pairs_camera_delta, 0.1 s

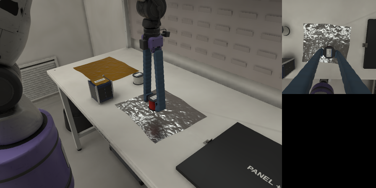R 61 34 971, 6 85 52, 51 42 -75, 72. Camera 626, -6 -85 -52

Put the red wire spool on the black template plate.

position x=+0 y=-3 z=-1 rotation rx=+0.0 ry=+0.0 rz=+0.1 grip=-17
